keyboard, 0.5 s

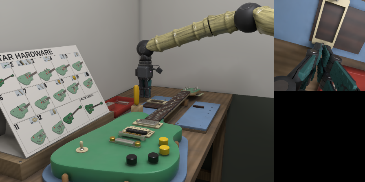R 42 342 1310, 0 100 -1, -43 0 -90, 5. Base. Camera 379, 0 24 97, 100 0 0

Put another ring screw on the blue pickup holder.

> z11
